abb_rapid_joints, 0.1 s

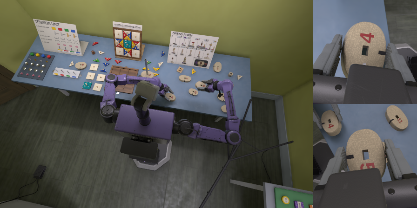R joints 109 99 80 113 -29 -85 -30, 445 -350 258, 29 64 -71, 91 -41 0, 63. L joints 77 22 81 99 -64 -47 -29, 395 -129 72, -18 -68 -71, -97 26 0, 72. Torso joints 746. Base. Camera -174 -116 1331, 35 7 -93, 18 -98 -1
T_ROB_R: MoveAbsJ [109.0,98.7,80.1,113.0,-29.1,-84.6,-30.1], vmax, fine, tool0;
T_ROB_R: g_MoveTo 63.2;
T_ROB_L: MoveAbsJ [77.1,22.2,81.1,98.8,-63.6,-46.8,-29.3], vmax, fine, tool0;
T_ROB_L: g_MoveTo 72.0;
Set_torso [745.7];
Set_base [0.0,0.0,0.0];

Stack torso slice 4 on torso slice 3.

T_ROB_R: MoveAbsJ [109.0,98.7,80.2,113.0,-29.2,-84.6,-29.9], vmax, fine, tool0;
T_ROB_R: g_MoveTo 53.4;
T_ROB_L: MoveAbsJ [81.5,33.7,81.6,112.0,-63.8,-47.9,-24.4], vmax, fine, tool0;
T_ROB_L: g_MoveTo 62.2;
